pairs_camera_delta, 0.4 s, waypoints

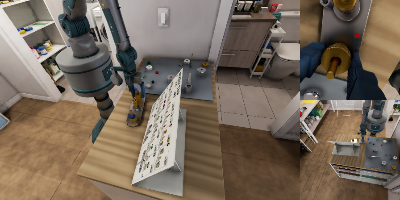R -90 -32 852, 8 71 70, -97 -10 21, 43. Base. Camera 615, -8 -71 -70

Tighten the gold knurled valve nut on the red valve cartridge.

position x=+4 y=-5 z=+5 rotation rx=+1.6 ry=+12.1 rz=+12.0 grip=-3 | base forward=+1 left=+0 turn_left=+0.0
